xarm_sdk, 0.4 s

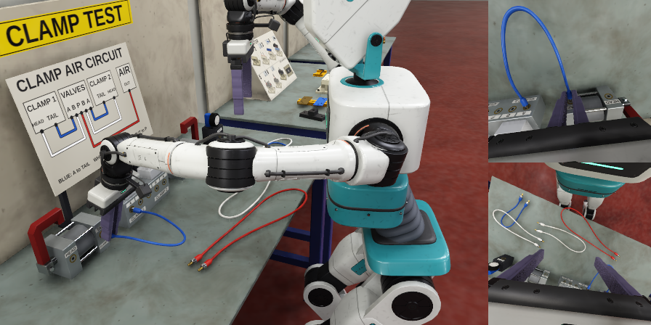R 368 -40 313, 0 0 -100, 0 100 0, 128. L 669 242 61, 31 -8 -95, 25 97 0, 13. Base. Camera 177 1015 677, 16 -87 -46, -99 -16 -4
right.set_servo_cartesian([367.8, -40.0, 312.9, 180.0, 0.1, -180.0])
right.set_gripper_position(850)
left.set_servo_cartesian([669.2, 241.6, 61.4, -179.9, 18.9, 165.8])
left.set_gripper_position(85)
base.move(0.0, 0.0, 0.0)

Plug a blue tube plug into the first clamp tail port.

right.set_servo_cartesian([369.6, -40.3, 311.9, 180.0, 0.0, -180.0])
left.set_servo_cartesian([683.0, 238.8, 59.9, -180.0, 20.0, 165.8])
left.set_gripper_position(0)
base.move(0.1, 0.0, 0.0)
